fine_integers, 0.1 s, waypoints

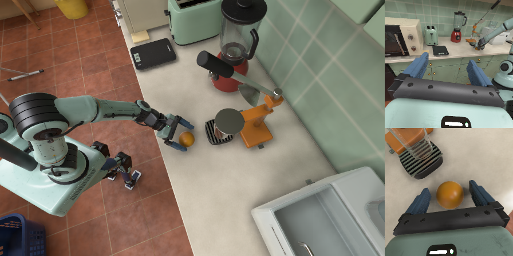R 225 -547 22, 10 -76 -65, -99 -14 0, 94. L 237 278 299, 49 -86 -14, -87 -48 -9, 94. Camera -22 -705 753, 37 19 -91, 41 -91 -3
22532,-54713,2160,18406,-15986,8499,9400,23665,27839,29860,16812,-10832,15454,9400

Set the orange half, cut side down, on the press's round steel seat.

22534,-54694,2156,18411,-15978,8499,5400,23663,27841,29856,16814,-10835,15452,9400
